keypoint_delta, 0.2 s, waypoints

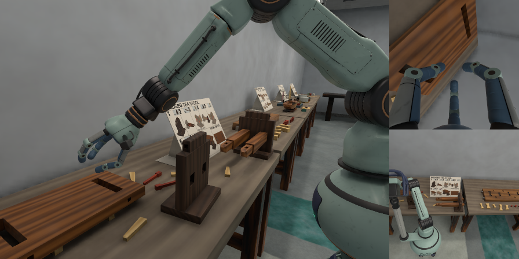R -263 233 543, -69 70 -18, -72 -68 16, 40, tips 0 -28 147, 24 14 146, -24 14 146. Base. Camera 399, 1 25 97, 100 -4 0

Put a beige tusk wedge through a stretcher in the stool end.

R515525502520500469520514462t500500499i500500500m500500500 B500500500
